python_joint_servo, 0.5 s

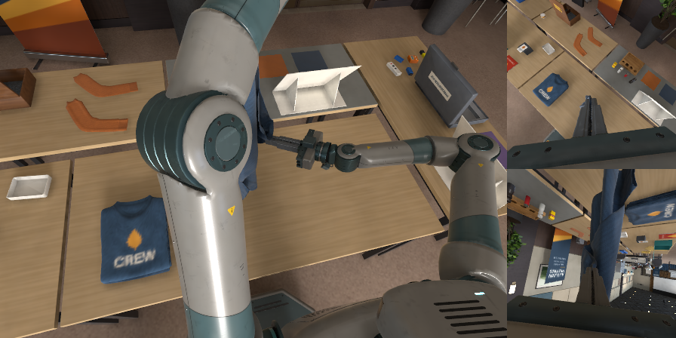R joints 89 44 -104 120 1 -26 -93, 662 -4 511, 60 76 -26, -78 62 0, 3. L joints 144 3 -126 53 -55 95 -94, 697 102 881, 36 23 -90, 75 -65 14, 3. Torso joints 936. Base. Camera 158 228 1253, 47 -18 -86, -23 -97 7
right.servo_j([1.552, 0.760, -1.816, 2.103, 0.015, -0.449, -1.626])
right.gripper.move(0.003)
left.servo_j([2.516, 0.047, -2.202, 0.919, -0.962, 1.653, -1.637])
left.gripper.move(0.003)
torso.move(0.936)
base.move(0.000, 0.000, 0.000)

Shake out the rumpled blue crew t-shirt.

right.servo_j([1.705, 0.837, -1.932, 1.866, 0.022, 0.287, -1.665])
right.gripper.move(0.000)
left.servo_j([2.549, 0.200, -2.148, 1.135, -0.974, 1.508, -1.400])
